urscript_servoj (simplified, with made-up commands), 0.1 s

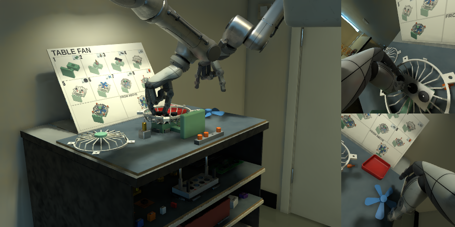R joints 81 59 -124 102 14 -32 111, 664 -261 112, 0 0 -100, 99 13 0, 67, tips 9 -6 133, 17 108 135, 6 47 80, -11 43 71. L joints 79 13 -104 83 65 -93 160, 623 5 75, 0 0 -100, -40 -92 0, 7, tips 16 -33 134, 17 -65 135, 7 -48 68, -11 -47 60. Torso joints 834. Camera -245 675 346, 75 -62 -25, -64 -77 -2
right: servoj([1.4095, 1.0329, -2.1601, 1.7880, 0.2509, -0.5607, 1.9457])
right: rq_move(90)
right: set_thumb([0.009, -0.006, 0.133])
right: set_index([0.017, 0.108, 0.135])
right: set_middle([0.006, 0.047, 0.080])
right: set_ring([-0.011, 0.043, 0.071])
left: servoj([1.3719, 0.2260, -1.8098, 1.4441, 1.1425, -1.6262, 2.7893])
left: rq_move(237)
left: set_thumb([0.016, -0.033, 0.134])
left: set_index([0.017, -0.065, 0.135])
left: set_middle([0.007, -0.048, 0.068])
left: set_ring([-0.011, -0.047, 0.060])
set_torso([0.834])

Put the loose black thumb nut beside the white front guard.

right: servoj([1.4201, 1.0219, -2.1588, 1.8097, 0.2776, -0.6064, 1.9645])
right: rq_move(127)
right: set_thumb([0.011, 0.005, 0.134])
right: set_index([0.017, 0.096, 0.136])
right: set_ring([-0.011, 0.044, 0.071])
left: servoj([1.4049, 0.2786, -1.7943, 1.5438, 1.1375, -1.6472, 2.7799])
left: rq_move(255)
left: set_thumb([0.016, -0.045, 0.130])
left: set_index([0.019, -0.052, 0.131])
left: set_ring([-0.011, -0.046, 0.060])
